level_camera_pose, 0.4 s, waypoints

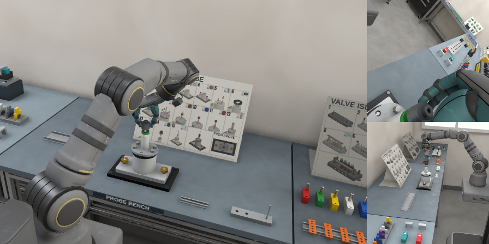R -70 541 950, -2 100 2, -100 -2 9, 20, tips 13 23 104, 19 55 105, 6 56 104. Base. Camera 1592, 5 48 87, 100 -9 0
R483635487498600502400498509020t500500500i500500500m500500500 B500500500

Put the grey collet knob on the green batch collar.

R483637487498600502400498509005t501515496i499492498m499494498
